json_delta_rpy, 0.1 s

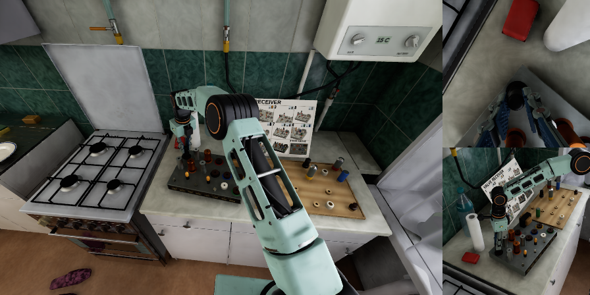R 612 381 109, 10 11 -99, 73 -68 0, 23. Base. Camera 0 142 713, 72 7 -69, 10 -100 0

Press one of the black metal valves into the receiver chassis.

{"arm": {"position": {"x": 0.0, "y": -0.9, "z": -1.8}, "grip": 0.00}}
